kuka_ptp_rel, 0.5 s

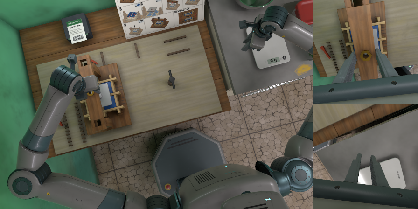R joints 85 54 -75 103 -90 101 -8, 593 -337 166, 0 0 -100, 84 -54 0, 24. L joints 102 58 -85 103 100 -103 44, 573 369 251, 1 0 -100, -5 -100 0, 52. Torso joints 718. Base. Camera 358 157 1199, 9 -3 -100, -29 -96 0

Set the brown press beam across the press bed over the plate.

R: PTP_REL {A1 -0.03, A2 0.02, A3 -0.01, A4 0.11, A5 -0.03, A6 -0.03, A7 0.08}
L: PTP_REL {A1 -0.49, A2 0.37, A3 -0.18, A4 0.38, A5 -0.39, A6 0.54, A7 -0.09}
L: GRIP(41.7)
